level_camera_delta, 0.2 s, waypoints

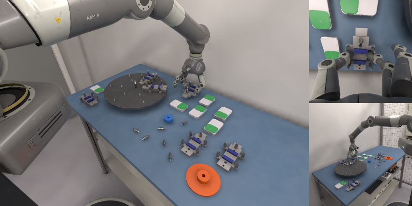R 185 509 787, -1 100 -1, -72 0 69, 36, tips 0 -31 175, 30 95 176, 0 28 177, -30 95 176. Base. Camera 556, -3 61 79, 100 5 0

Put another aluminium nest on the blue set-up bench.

R499518500501500499485t500515496i500500500m500478492r500500500 B500500500
